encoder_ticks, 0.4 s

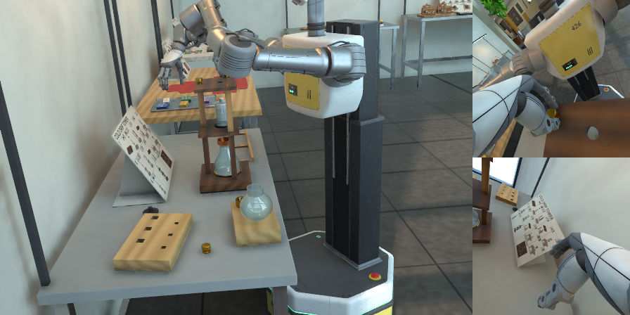R joints -35 87 50 124 99 -66 2, 441 -521 315, 0 0 -100, 92 39 0, 89, tips 10 -1 133, 26 104 135, 7 104 135, -11 44 71. L joints 99 16 -49 98 136 -95 -60, 359 -150 404, 0 -1 -100, 99 11 -1, 17, tips 16 -32 134, 25 -65 135, 6 -67 135, -11 -44 63. Torso joints 654. Base. Camera 1101 1450 727, -40 -85 -35, -89 45 -7
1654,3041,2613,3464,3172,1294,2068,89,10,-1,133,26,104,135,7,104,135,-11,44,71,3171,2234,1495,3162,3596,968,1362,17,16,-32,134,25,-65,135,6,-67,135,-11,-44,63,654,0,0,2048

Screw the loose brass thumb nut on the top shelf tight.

1655,3041,2612,3464,3173,1294,2068,89,10,-1,133,26,104,135,7,104,135,-11,44,71,3181,2202,1499,3126,3612,899,1288,3,16,-43,131,24,-61,134,7,-61,133,-11,-46,60,654,0,0,2048
